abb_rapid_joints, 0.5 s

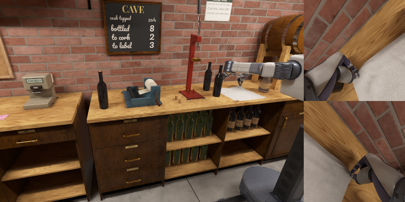R joints 80 16 -95 57 48 -59 51, 750 -132 936, 2 -21 -98, 100 2 2, 0, tips 15 40 124, 17 54 125, 7 45 63, -10 43 56, -22 42 51. L joints 84 23 -104 64 55 -52 59, 738 161 934, 2 11 -99, -100 -2 -2, 0, tips 15 -36 126, 17 -49 125, 7 -44 63, -10 -41 57, -22 -41 52. Torso joints 758. Base. Camera -735 1271 1480, 89 -23 -39, -24 -97 1
T_ROB_R: MoveAbsJ [79.6,16.3,-95.4,57.3,47.9,-59.2,51.3], vmax, fine, tool0;
T_ROB_R: g_MoveTo 0.0;
T_ROB_R: Set_thumb [15.5,39.9,124.1];
T_ROB_R: Set_index [16.5,53.7,125.0];
T_ROB_R: Set_middle [6.8,44.8,63.4];
T_ROB_R: Set_ring [-10.0,43.1,56.3];
T_ROB_R: Set_little [-21.8,41.9,51.1];
T_ROB_L: MoveAbsJ [84.2,23.2,-104.3,64.5,54.7,-52.4,58.6], vmax, fine, tool0;
T_ROB_L: g_MoveTo 0.0;
T_ROB_L: Set_thumb [14.5,-35.7,125.6];
T_ROB_L: Set_index [16.9,-49.1,124.8];
T_ROB_L: Set_middle [6.7,-44.2,63.5];
T_ROB_L: Set_ring [-9.6,-41.0,56.9];
T_ROB_L: Set_little [-21.6,-41.1,51.6];
Set_torso [758.4];
Set_base [0.0,0.0,0.0];

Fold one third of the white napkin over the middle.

T_ROB_R: MoveAbsJ [79.9,16.7,-94.9,58.2,48.4,-59.8,51.2], vmax, fine, tool0;
T_ROB_R: Set_thumb [15.5,43.7,122.9];
T_ROB_R: Set_index [16.9,50.3,123.8];
T_ROB_R: Set_middle [6.8,43.8,66.4];
T_ROB_R: Set_ring [-10.0,41.8,59.4];
T_ROB_R: Set_little [-21.0,40.3,54.0];
T_ROB_L: MoveAbsJ [84.7,23.4,-104.0,65.2,54.9,-53.1,58.7], vmax, fine, tool0;
T_ROB_L: Set_thumb [15.5,-47.2,122.6];
T_ROB_L: Set_index [18.0,-42.6,122.8];
T_ROB_L: Set_middle [6.6,-43.7,66.7];
T_ROB_L: Set_ring [-10.0,-41.7,59.3];
T_ROB_L: Set_little [-20.8,-40.6,53.5];
